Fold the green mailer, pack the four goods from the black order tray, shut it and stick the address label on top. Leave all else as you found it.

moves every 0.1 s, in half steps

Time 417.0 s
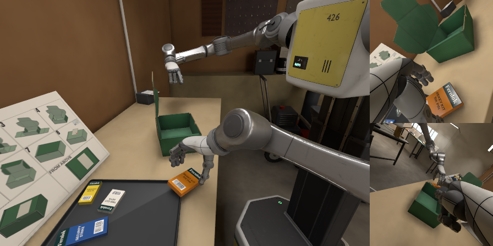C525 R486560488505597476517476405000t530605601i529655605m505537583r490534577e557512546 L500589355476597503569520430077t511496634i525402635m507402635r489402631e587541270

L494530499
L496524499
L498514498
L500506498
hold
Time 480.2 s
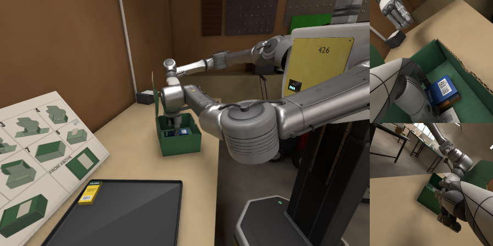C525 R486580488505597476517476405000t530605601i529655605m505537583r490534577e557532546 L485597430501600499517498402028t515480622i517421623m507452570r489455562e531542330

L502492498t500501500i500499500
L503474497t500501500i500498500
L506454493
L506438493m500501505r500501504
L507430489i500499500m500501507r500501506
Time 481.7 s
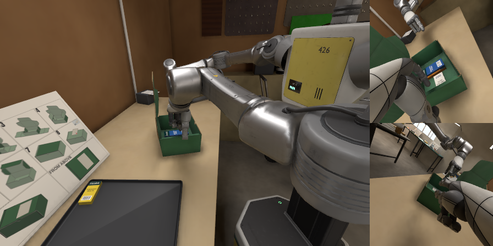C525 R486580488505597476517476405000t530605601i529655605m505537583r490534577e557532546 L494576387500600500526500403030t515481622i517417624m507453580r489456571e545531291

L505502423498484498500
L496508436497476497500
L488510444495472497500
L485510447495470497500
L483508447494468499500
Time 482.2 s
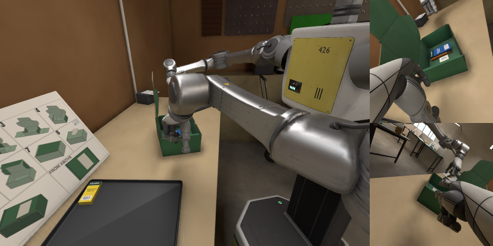C525 R486580488505597476517476405000t530605601i529655605m505537583r490534577e557532546 L491578371503600497549496413030t515481622i517417624m507453580r489456571e553531281

L484508445494466499500
L484508443494468499500
L482508445495468497500
L471510455495468495500
L460510467493468494500
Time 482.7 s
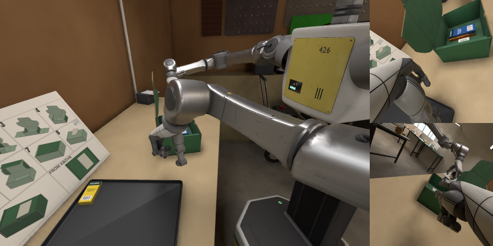C525 R486580488505597476517476405000t530605601i529655605m505537583r490534577e557532546 L485581357508599494573490432030t515481622i517417624m507453580r489456571e558531277

L451510473494470492500
L444508475495470493500
L440508474495470493500e468492532
L442508475494470492500
L442508477494468492500
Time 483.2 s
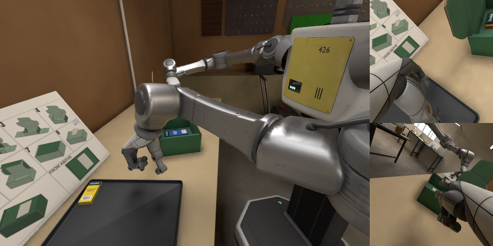C525 R486580488505597476517476405000t530605601i529655605m505537583r490534577e557532546 L471584351518598493587481454030t515481622i517417624m507453580r489456571e550530284

L441510479495468493500
L443510479495470493500
L446508478494470492500
L449506480495472495500
L456506484495476497500
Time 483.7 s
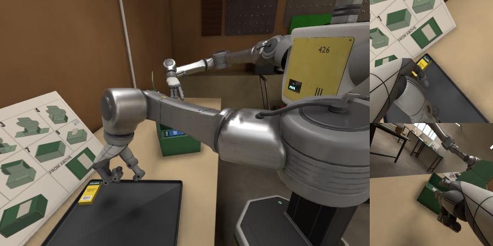C525 R486580488505597476517476405000t530605601i529655605m505537583r490534577e557532546 L456587345528596496594471481030t515481622i517417624m507453580r489456571e541530295

L466506486497482497500
L476504488497488497500
L490502492498494500500
L498498498
hold
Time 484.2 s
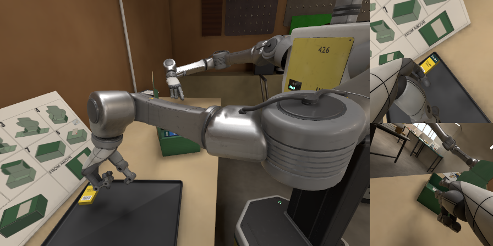C525 R486580488505597476517476405000t530605601i529655605m505537583r490534577e557532546 L450588343531595497595469492030t515481622i517417624m507453580r489456571e538529301

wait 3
Li501501501
hold
Li501499501
Li501496501
hold
Li501496500
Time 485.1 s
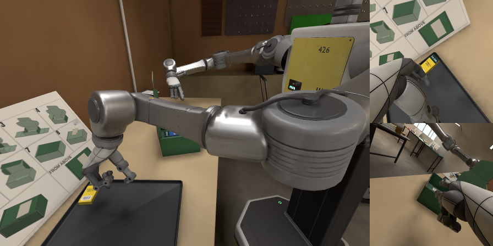C525 R486580488505597476517476405000t530605601i529655605m505537583r490534577e557532546 L450588343531595497595469491031t515481622i518415625m507453580r489456571e538529301

Li501496500
hold
Li501496500
Li501496500
Li501496500
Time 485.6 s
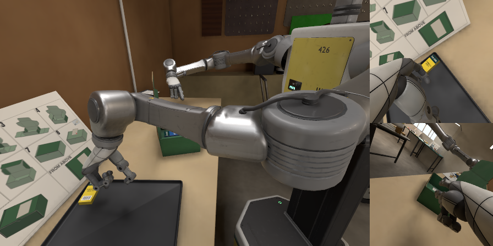C525 R486580488505597476517476405000t530605601i529655605m505537583r490534577e557532546 L450588343531595497595469491034t515481622i520409625m507453580r489456571e538529301

Li501496500
Li502496500
L502500498i502496500
Li502496500
L502500498i502496500
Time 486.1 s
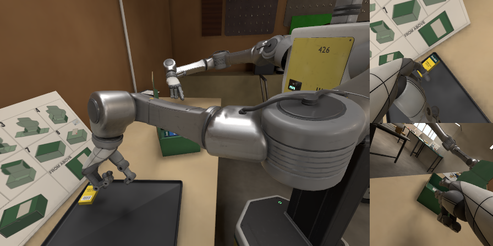C525 R486580488505597476517476405000t530605601i529655605m505537583r490534577e557532546 L450588343531595497595469491037t515481622i523402625m507453580r489456571e538529301

L502500498i502496500
L504500499i502496500
L504500499i501496500
L503500497i500496499
L502500498i500496499
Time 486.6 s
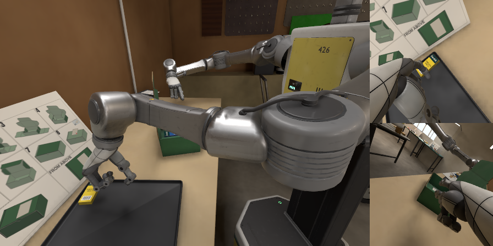C525 R486580488505597476517476405000t530605601i529655605m505537583r490534577e557532546 L450589343531595497595469491040t515481622i525396625m507453580r489456571e538530301

L504500499i500496499
L504500499i501496499
L503500497i501496499
L502500498i500496499
L502502498i500496499
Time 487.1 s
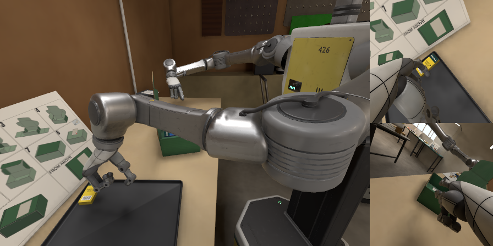C525 R486580488505597476517476405000t530605601i529655605m505537583r490534577e557532546 L450589343531595497595469491044t515481622i526389623m507453580r489456571e538530301

Li500496499
L502500498i500496499
L502500500i500496499
Li500496499
Li501496499
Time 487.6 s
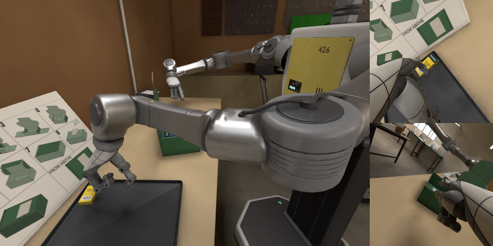C525 R486580488505597476517476405000t530605601i529655605m505537583r490534577e557532546 L450590343531595497595469491046t515481622i526384622m507453580r489456571e538530302

Li501496499
Li500496499
Li500493497
L502500498i500493497
Li501493497
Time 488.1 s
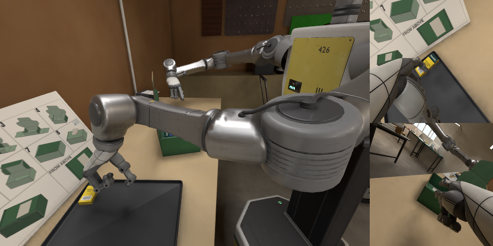C525 R486580488505597476517476405000t530605601i529655605m505537583r490534577e557532546 L450590343531595497595469491051t515481622i526375619m507453580r489456571e538530302

L502500498i501495498
L502500498i501496498
Li500497499
L504500499i500497499
L504500499
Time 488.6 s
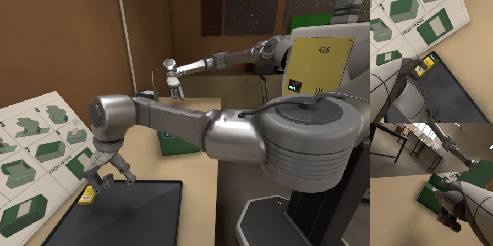C525 R486580488505597476517476405000t530605601i529655605m505537583r490534577e557532546 L450590343531595497595469491055t514481622i527367616m507453580r489456571e538531302

L502500498i500498500
L502500498i500498500
L502502498i500498500
Li500498499
L502500498i500497499
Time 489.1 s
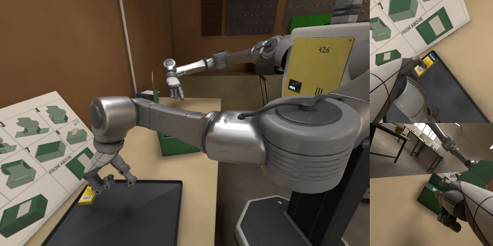C525 R486580488505597476517476405000t530605601i529655605m505537583r490534577e557532546 L450591343531595497595469491057t514481622i527364616m507453580r489456571e538531302

hold
Li500498499
Li500498499
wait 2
Li500498499
L504500499
hold
L505502497i500499500
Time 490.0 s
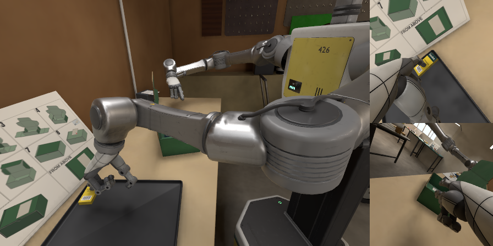C525 R486580488505597476517476405000t530605601i529655605m505537583r490534577e557532546 L450592343531595497595469491059t514481622i528358613m507453580r489456571e538531302

L502502498i500499500
L502502498i500498499
L502502500
L502506498i500498499
L502506498
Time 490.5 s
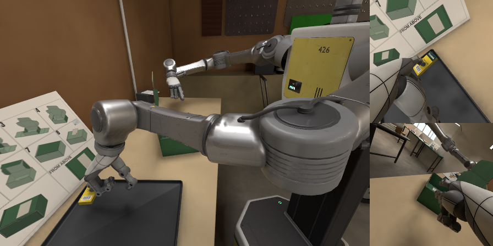C525 R486580488505597476517476405000t530605601i529655605m505537583r490534577e557532546 L450593343531595497595469491061t514481622i528355612m507453580r489456571e538532302

L504506499i500498499
L504506499
L502498498i501498499
hold
L502498498i502499500
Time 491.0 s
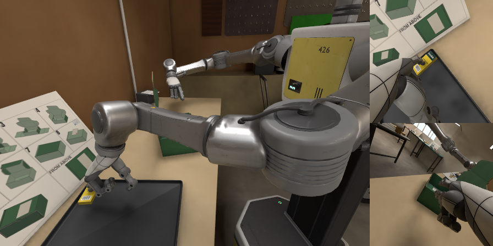C525 R486580488505597476517476405000t530605601i529655605m505537583r490534577e557532546 L450594343531595497595469491062t514481622i528352610m507453580r489456571e538533302

Li501498499
hold
Li499497497
Li499497497
L505500497
L505502497i500499499
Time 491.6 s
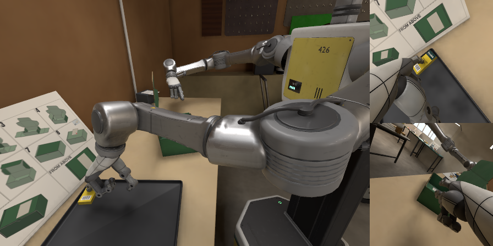C525 R486580488505597476517476405000t530605601i529655605m505537583r490534577e557532546 L451594343531595497595469491065t514481622i528348607m507453580r489456571e538533302

L507502495i500499499
L511500496i500499500
L516498493i501501501
L521498490i501501502
L525498489i501500501
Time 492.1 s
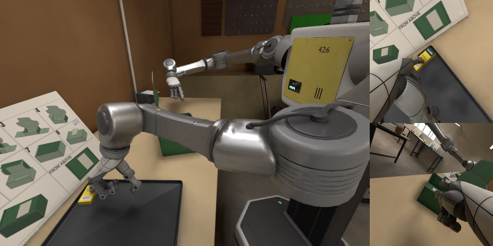C525 R486580488505597476517476405000t530605601i529655605m505537583r490534577e557532546 L454594341530595497595469491065t514481622i529346606m507453580r489456571e540533299

L529498488
L529498488i499499498
L527500488i499498497
L527500488
L527498488i500500499
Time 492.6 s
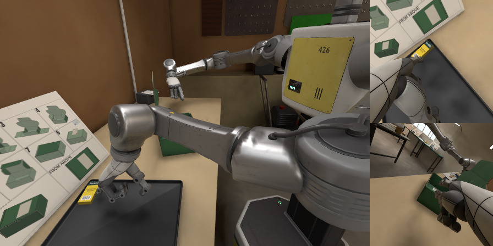C525 R486580488505597476517476405000t530605601i529655605m505537583r490534577e557532546 L461594338530595497595470491066t514481622i529345604m507453580r489456571e545534292

L525498491
L520498492
L516498491i500501501
L512498494
hold
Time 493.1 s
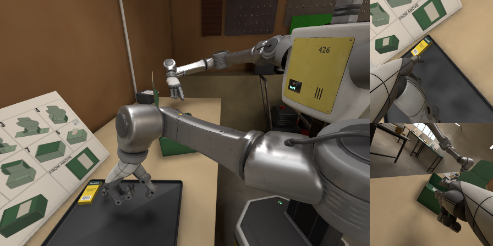C525 R486580488505597476517476405000t530605601i529655605m505537583r490534577e557532546 L465594337531595497595469491065t514481622i529346605m507453580r489456571e548535288

Li500500501
L502498498
Li500499500
Li500499499
L498498502
L491496504i500499498
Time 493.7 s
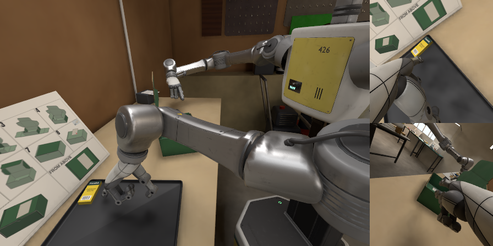C525 R486580488505597476517476405000t530605601i529655605m505537583r490534577e557532546 L465594337531595497595469491066t514481622i529345605m507453580r489456571e548534288

L482494506i500500499
L477494509
L475494511
L473496512i500501501
L471496512
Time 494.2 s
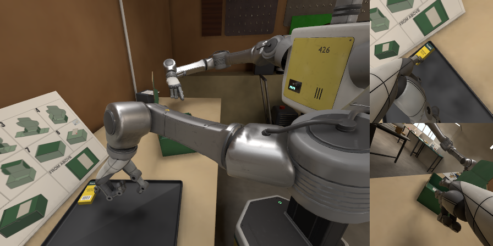C525 R486580488505597476517476405000t530605601i529655605m505537583r490534577e557532546 L459593340531595497595469491066t514481622i529345604m507453580r489456571e543534294

L471498512i500501501
L476502507
L482506506i500500501
L489510504i500500501
L498510502i500499500
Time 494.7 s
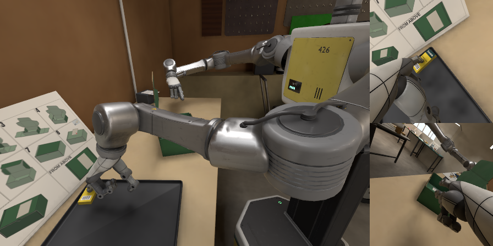C525 R486580488505597476517476405000t530605601i529655605m505537583r490534577e557532546 L451595342531595497595469491066t514481622i529346605m507453580r489456571e539534302

L502508498i501499499
Li501499498
Li502498497
Li501499498
L504502499i501500500
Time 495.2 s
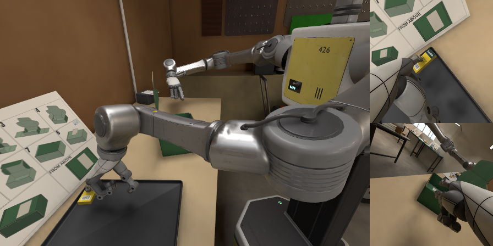C525 R486580488505597476517476405000t530605601i529655605m505537583r490534577e557532546 L451596342530595497595470491067t514481622i530343602m507453580r489456571e539535301

L507500497i500503503
L509500496
L516502493i499502503
L521502490
L525500487i498502503e507496485
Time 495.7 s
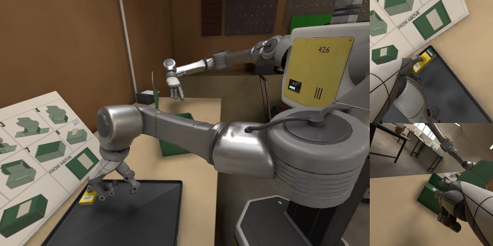C525 R486580488505597476517476405000t530605601i529655605m505537583r490534577e557532546 L453596342530595497595470491067t514481622i530343601m507453580r489456571e541535299

L529502488i498503504
L532502487i498504505
L532502487i499505506
L532500487i500505506
L531502489i501505506
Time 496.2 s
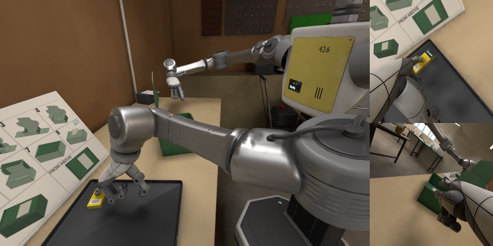C525 R486580488505597476517476405000t530605601i529655605m505537583r490534577e557532546 L460595339529596497595471491066t515481622i528344603m507453580r489456571e546535292

L529504490i502505505
L525504489i502505505
L521504490
L516504493i500504505
L511502496i498503504
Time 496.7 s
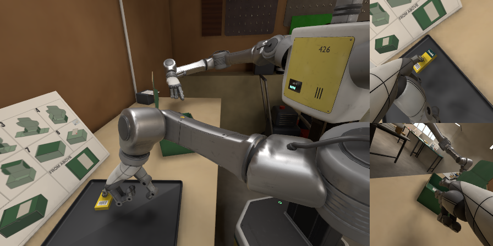C525 R486580488505597476517476405000t530605601i529655605m505537583r490534577e557532546 L465596337529596497595471491067t514481622i531344603m507453580r489456571e549536287

Li496503504
Li494504505
Li494505505
Li495504504
L503500497i498504504
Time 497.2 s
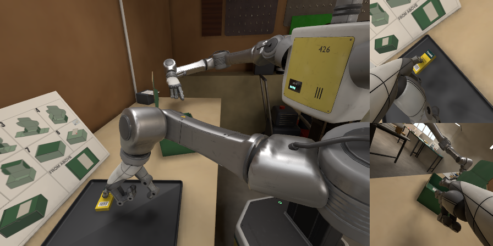C525 R486580488505597476517476405000t530605601i529655605m505537583r490534577e557532546 L466595337529596497595471491066t514481622i526345604m507453580r489456571e549535287

L501492494i501504505
L499484496i504504504
L497478497i505502503
L498478500i504499499
Li500498497
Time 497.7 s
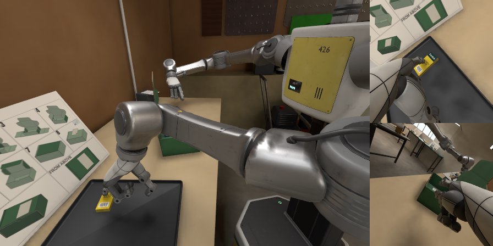C525 R486580488505597476517476405000t530605601i529655605m505537583r490534577e557532546 L465592336531595497595469491065t514481622i531347608m507453580r489456571e548533287

Li498498497
hold
hold
L498498500500498502500t500498500i489535525
L494496501501498504500i487557530
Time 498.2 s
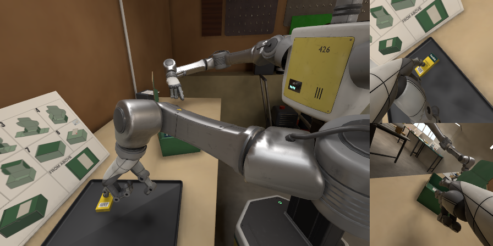C525 R486580488505597476517476405000t530605601i529655605m505537583r490534577e557532546 L464591337530595497595470492055t515480622i522366622m507453580r489456571e548533288

L489494502501496506500i490552522
L487492503500496508500i497531502
L485492503502496511500i500516494
L485494503502494511500i500511490
L485494503500494510500t499505504i500505496
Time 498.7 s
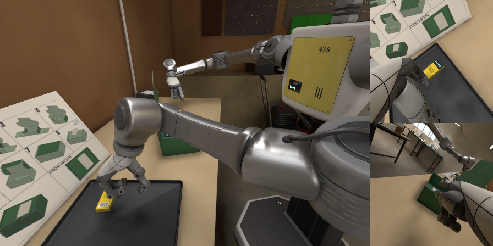C525 R486580488505597476517476405000t530605601i529655605m505537583r490534577e557532546 L459590338522597499597478496029t515479622i516416626m507453580r489456571e548534288

L483494504500496510500t499500502i500501502r500500499
L483500504500496510500t499504502i500501499r500501500
L481504504500496510500t500499497i500503496r500500501e491504512
L478504505500496508500t500498498r500500501
L478502505500496508500t500498499i501500500
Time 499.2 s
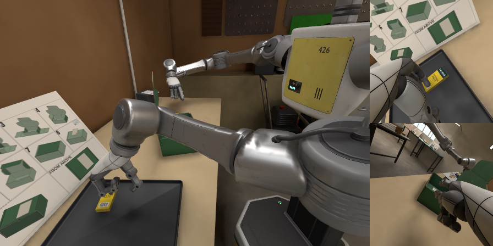C525 R486580488505597476517476405000t530605601i529655605m505537583r490534577e557532546 L454590339515599499599485500029t514481623i516418624m507453580r489457572e546535291

L478504505500496508500t500493499i501506499m500500498r500500497
L478506505500498508500t500500499i500501499m500500501r500500499
L478504505500496510500t500499499i500502499m500500501
L480504508500496510500t500502500i500498500r500500501
L478502505500496508500r500500501
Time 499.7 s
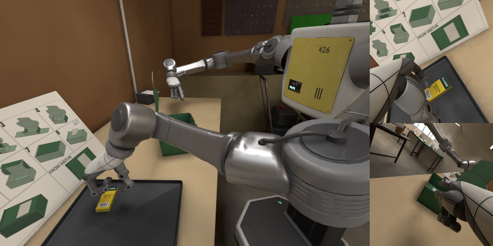C525 R486580488505597476517476405000t530605601i529655605m505537583r490534577e557532546 L446592342507600500600493504026t515479622i517420623m507453580r489457571e544538295

L476502505500496508500
L478502507500496508500
L483502504500498508500
L489502502501498506500
L493500503
